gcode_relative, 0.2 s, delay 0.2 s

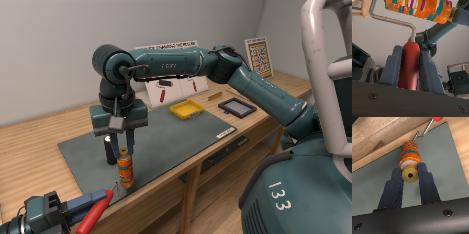R 440 56 973, -1 0 -100, 50 87 0, 22. L 419 147 904, -41 -91 2, 3 1 100, 24. Base. Camera 160 284 1301, 44 -72 -54, -82 -56 7

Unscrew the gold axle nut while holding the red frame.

T1 G91 G1 X0.2 Y-0.1 Z-0.3 A-0.1 B0.2 C25.1 S10.8
T2 G91 G1 X0.0 Y0.0 Z0.0 A0.0 B0.0 C0.0 S8.7
